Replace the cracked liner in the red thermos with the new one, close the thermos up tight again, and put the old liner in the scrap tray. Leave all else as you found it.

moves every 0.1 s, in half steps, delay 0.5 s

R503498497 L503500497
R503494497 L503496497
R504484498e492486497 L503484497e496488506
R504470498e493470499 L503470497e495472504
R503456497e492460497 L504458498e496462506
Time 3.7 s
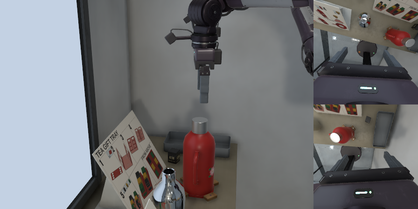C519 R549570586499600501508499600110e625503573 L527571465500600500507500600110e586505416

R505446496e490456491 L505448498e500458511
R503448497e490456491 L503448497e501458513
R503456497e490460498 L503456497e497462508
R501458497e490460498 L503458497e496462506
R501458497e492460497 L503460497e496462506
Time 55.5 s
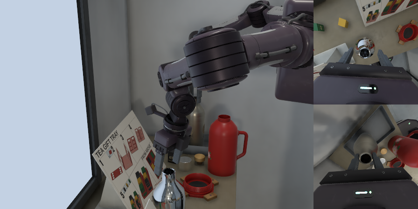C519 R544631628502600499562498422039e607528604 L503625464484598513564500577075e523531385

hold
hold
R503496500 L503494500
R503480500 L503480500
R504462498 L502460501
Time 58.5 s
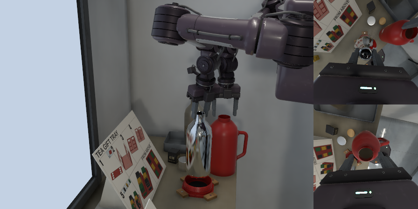C519 R568629577501600501600499501075e622522608 L537617542491598519590500543039e508525468

hold
hold
hold
R498498496 L499496494
L499496492
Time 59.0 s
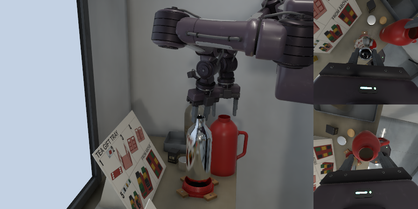C519 R568629577501600501600499501075e622522608 L537620541491598519590500544039e508527468

R499498494
L501498496
hold
hold
L503504497
L500514497
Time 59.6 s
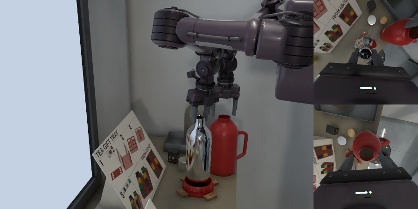C519 R567629576501600501600498501075e622522608 L536619541491598519590500544039e508527468

L500518497
L501518496
L501520496
L503518497
L504516498
L503514497
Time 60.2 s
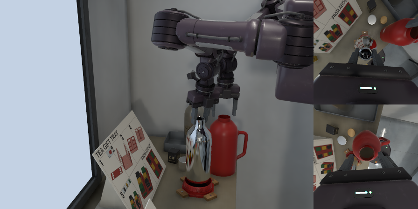C519 R567629576501600501600499501075e622522608 L536621541491598519590500544039e508528468

L500508497
hold
L500500497
hold
R501500498500498500493
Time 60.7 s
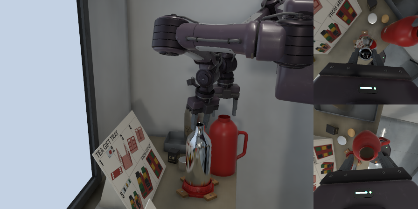C519 R567629576501600501600499501075e622522608 L536627541491598519590500544039e508531469

R503508500500488500500
R506516499500478500500
R504520498500484500500
R503520497500494500460 L500502497500500500527
R503512497500498500460
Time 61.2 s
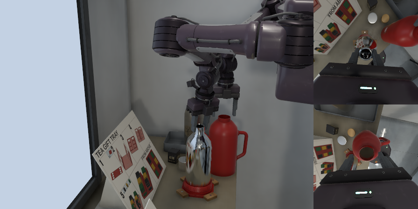C519 R567629576501600501600499501075e622522608 L536628541491598519590500544039e508532469

R503504497500500500460
R501502498500502500490
R501502498500502500490
R501502498500500500490
hold
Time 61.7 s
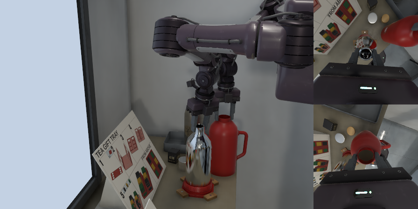C519 R568634576501600501599498513052e621524608 L536628541491598519590500543039e508532469

hold
R500498497 L501494498
R500484497500498500500 L500478497
R500464497502496501500 L498458496e498472493
R501438496502494501500 L496430492e496458486
R504416495500492500500 L493410484500500500540e495450478
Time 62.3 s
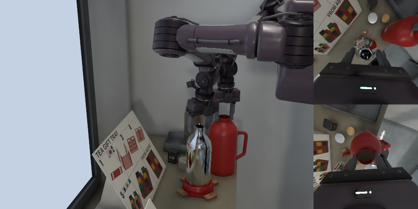C519 R568634576501600501599498512051e621524608 L536629541491598519590500544066e508532469

R503396497500490500500 L477418465498500499540e490452458
R501384498500488500500 L459440446497500497540
R494376492500486500500e517444485 L439462427495500496540
R488374483502486501500e507424475 L424480412494500498538
R480374471503486500500e495410465 L418488402494500498500
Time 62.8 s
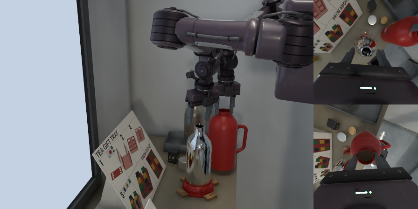C519 R567624577501600501599499516051e623521608 L535617541491598519590500543066e507527467

R475378464501486498500e488404454 L419488400493500496500e502476403
R468382461500486500500e487402443 L418486402493500496500e510472412
R463392460500486503500e480416442 L418484404494500498500e513488415
R458414450502486501500e463436447 L419488403494500498500e515500419
R451436437502486501500e450442441 L417492399491500498500e517504429
